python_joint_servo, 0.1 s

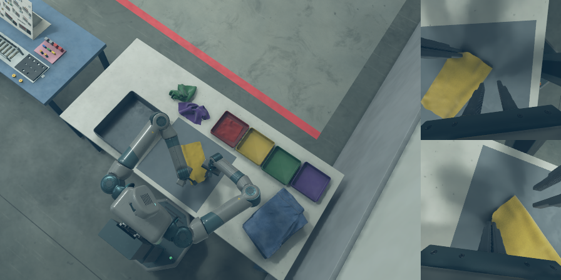R joints 91 28 -116 104 101 -66 -117, 500 -106 817, -25 6 -97, -12 99 9, 2. L joints 102 5 -120 128 77 -64 42, 391 -11 855, 8 1 -100, -99 -13 -8, 37. Torso joints 700. Base. Camera 30 -339 2976, 30 16 -94, 58 -81 5
right.servo_j([1.595, 0.481, -2.017, 1.819, 1.765, -1.154, -2.040])
right.gripper.move(0.002)
left.servo_j([1.772, 0.085, -2.093, 2.239, 1.336, -1.110, 0.733])
left.gripper.move(0.037)
torso.move(0.700)
base.move(0.000, 0.000, 0.000)

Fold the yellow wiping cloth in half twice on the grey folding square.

right.servo_j([1.548, 0.467, -1.972, 1.676, 1.940, -1.259, -2.220])
right.gripper.move(0.004)
left.servo_j([1.760, 0.064, -2.086, 2.206, 1.354, -1.105, 0.717])
base.move(0.000, 0.000, -0.001)
